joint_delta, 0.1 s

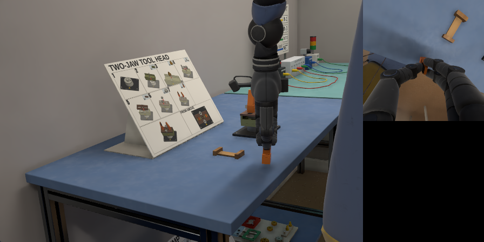R joints 127 19 -124 137 -57 7 -117, 522 -75 935, 9 -8 -99, 72 -68 12, 2, tips 0 -13 176, 15 9 176, -15 14 178. Torso joints 629. Camera -172 577 1233, 83 -50 -25, -53 -85 -7

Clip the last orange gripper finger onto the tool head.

R510503503500500512499498t500516492i500490495m500485494
